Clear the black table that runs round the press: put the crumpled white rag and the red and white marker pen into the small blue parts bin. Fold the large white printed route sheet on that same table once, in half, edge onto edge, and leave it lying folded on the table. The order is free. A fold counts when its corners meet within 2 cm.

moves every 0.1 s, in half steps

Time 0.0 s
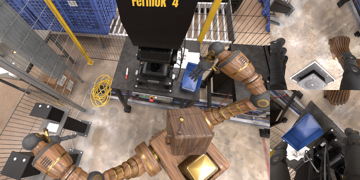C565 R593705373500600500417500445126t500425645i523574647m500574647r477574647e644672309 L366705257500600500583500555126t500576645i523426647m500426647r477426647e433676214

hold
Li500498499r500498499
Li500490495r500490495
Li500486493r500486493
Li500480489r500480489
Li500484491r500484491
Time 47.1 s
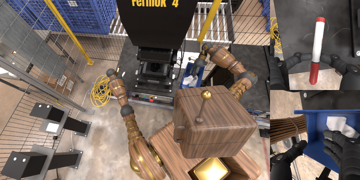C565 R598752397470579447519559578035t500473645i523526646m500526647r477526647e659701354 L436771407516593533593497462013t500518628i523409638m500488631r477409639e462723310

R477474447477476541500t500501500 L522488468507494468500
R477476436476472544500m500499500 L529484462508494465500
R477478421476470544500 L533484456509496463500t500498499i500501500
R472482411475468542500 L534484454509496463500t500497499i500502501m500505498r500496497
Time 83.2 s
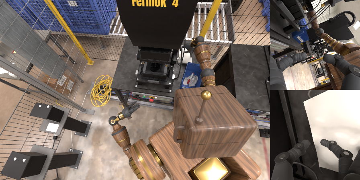C565 R593775482465588532586544475024t500478645i523602629m500520646r477603629e611723377 L482742329586490550515411456033t500526629i523398629m500475631r477398629e472772228

R502486499
R497484499
R485482505499500498500
R471488509500500496500
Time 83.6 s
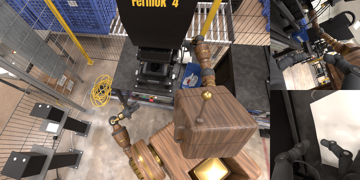C565 R591771483466588532587543475024t500478645i523602629m500520646r477603629e611722378 L482742329586490550515411456033t500526629i523398629m500475631r477398629e472772228

R459506512499500494500
R461524511497500493500
R475532507
R492532502
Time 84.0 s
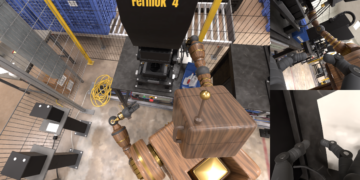C565 R584777484469590530588539474024t500479645i523602629m500520646r477602629e603720381 L481742329586490550515411456033t500526629i523398629m500475631r477398629e472772228

R500524500
hold
R502484499
R504466498
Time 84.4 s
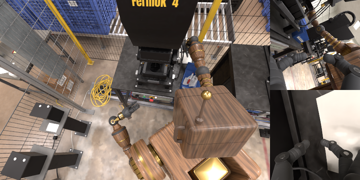C565 R585776484469590531588539474024t500479645i523602629m500520646r477602629e602720381 L482742329586490550515411456033t500526629i523398629m500475631r477398629e472772228

R504458498
R504464498
R504480498
hold
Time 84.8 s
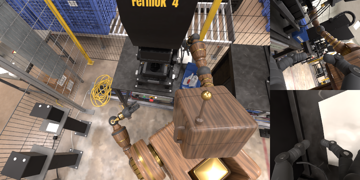C565 R585771484469590531588539474024t500479645i523602629m500520646r477602629e604720381 L482742329586490550515411456033t500526629i523398629m500475631r477398629e472772228

hold
R498500501
hold
hold
hold
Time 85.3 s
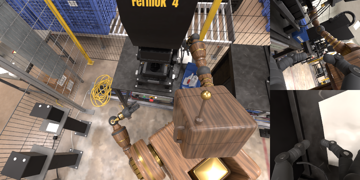C565 R585771484469590530588539474024t500479645i523602629m500520646r477602629e604719381 L482742329586490550515411456033t500526629i523398629m500475631r477398629e472772228

R508494512511502499500
R516488526522504501500
R522486534529504502500
R524484537533504500500
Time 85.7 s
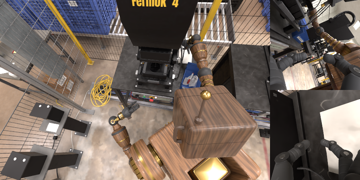C565 R588769489469585543588543478024t500479645i523602629m500520646r477602629e608723378 L481742329586490550515411456033t500526629i523398629m500475631r477398629e472772228

R523484540535504499500
R521486541536504501500
R521494536531506501500
R518504529524504500500
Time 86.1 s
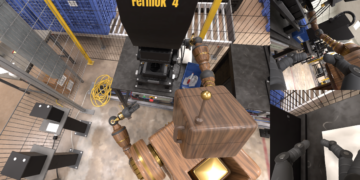C565 R593766498471572564587547486024t500479645i523602629m500520646r477602629e612726376 L481742329586490550515411456033t500526629i523398629m500475631r477398629e472772228

R511518519516502501500
R504528509
R500532504
R499530503
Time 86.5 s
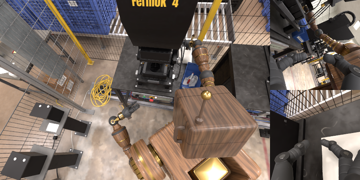C565 R594771502471567569587548489024t500479645i523602629m500520646r477602629e610727376 L482742329586490550515411456033t500526629i523398629m500475631r477398629e472772228

R501522502
R500512500
R500502500
R501496497
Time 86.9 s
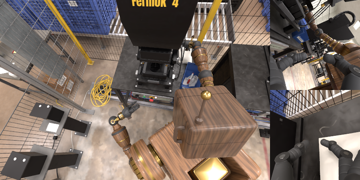C565 R594774502472567569587548489024t500479645i523602629m500520646r477603629e609726377 L482742329586490550515411456033t500526629i523398629m500475631r477398629e472772228

R503478497
R504460494
R503456492
R504464494
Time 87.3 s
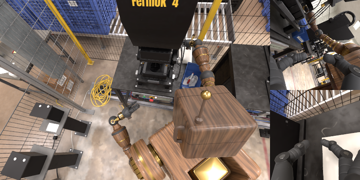C565 R595768501472567569587548489024t500479645i523602629m500520646r477603629e612727375 L482742329586490550515411456033t500526629i523398629m500475631r477398629e472772228

R503480497
hold
hold
hold
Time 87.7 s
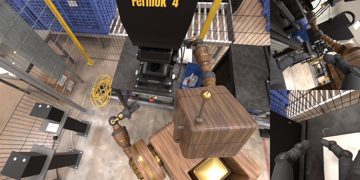C565 R595765500472567569587548489024t500479645i523602629m500520646r477603629e614727375 L481742329586490550515411456033t500526629i523398629m500475631r477398629e472772228

R506488484496500500500t500495500m500504500
R511476466493498499500t500492500m500508500
R518464448488496497500
R523458434483496497500
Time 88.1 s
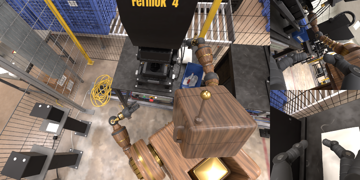C565 R597761494472571565588547487035t500473645i523602629m500526646r477603629e621728371 L481742329586490550515411456033t500526629i523398629m500475631r477398629e472772228

R525452429481496498500
R524452427481496498500
R523454430481496498500
R521458435482494499500
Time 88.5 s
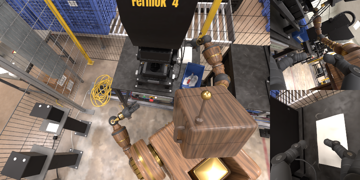C565 R602751478472579554589543483040t500471645i523602629m500528646r477603629e637724365 L482742329586490549515411456033t500526629i523398629m500475631r477398629e472772228

R517468450487496500500
R513478465490498498500
R505488482
R502494495
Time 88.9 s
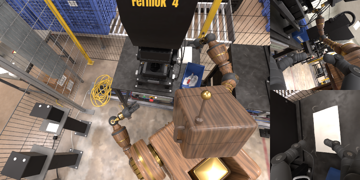C565 R604747470472583548590540482040t500471645i523602629m500528646r477603629e644718362 L481742329586490550515411456033t500526629i523398629m500475631r477398629e472772228

hold
hold
hold
hold
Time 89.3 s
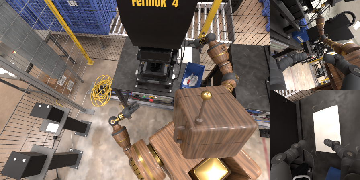C565 R605746470472583548590540482040t500471645i523602629m500528646r477603629e644718362 L482742329586490550515411456033t500526629i523398629m500475631r477398629e472772228

R504498498
R504498500
hold
R498500501
